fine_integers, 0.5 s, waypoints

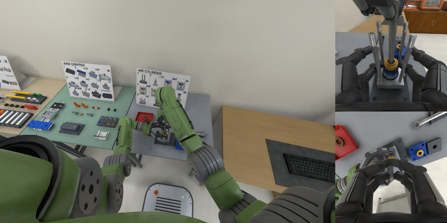R 475 74 182, 0 0 -100, -39 -92 0, 0, tips 18 -6 143, 18 4 142, -18 11 145, -18 -10 145. L 459 84 95, 0 -97 -26, -100 0 0, 73, tips 18 44 147, 18 -44 147, -18 -22 147, -18 22 147. Base. Camera 106 12 832, 58 8 -81, 14 -99 0
47525,7367,18199,30758,-6302,-11,0,1837,-589,14330,1842,363,14222,-1842,1115,14537,-1842,-991,14522,45881,8414,9481,14010,-13962,10734,7262,1843,4433,14654,1842,-4428,14658,-1842,-2171,14710,-1842,2217,14720,0,0,0

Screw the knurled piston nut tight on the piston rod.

47632,7815,18320,31352,-2228,-31,0,1837,1404,13129,1842,-2437,12323,-1842,-2488,12137,-1842,2610,12119,45875,8461,9447,14011,-13983,10719,7305,1842,4449,14654,1842,-4460,14658,-1842,-1340,14485,-1842,1317,14454,-1,5,2
